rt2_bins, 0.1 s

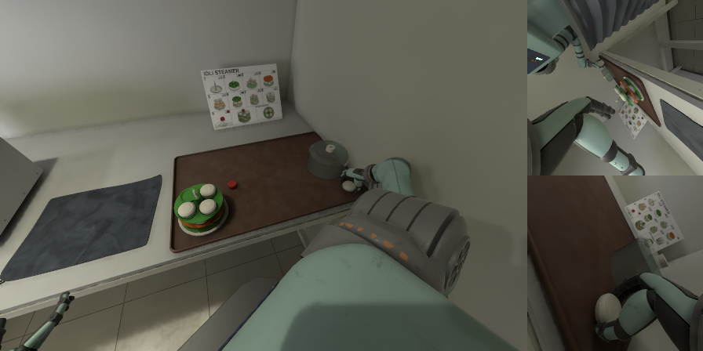R 138 -614 1012, -3 -18 -98, 98 -18 0, 44, tips 13 10 104, 17 66 105, 3 66 105. L 367 223 1141, 90 -38 -21, 39 92 0, 81, tips 13 10 103, 18 -89 104, 3 -90 105. Base. Head -44 47. Camera 50 -55 1550, 49 -47 -73, -69 -72 0

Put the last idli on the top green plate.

0 128 128 129 128 128 128 164 128 128 128 128 128 128 128 128 128 128 128 128 128 128 128 0 128 128 128 128 128 128 128 128 128 128 128 128 128 128
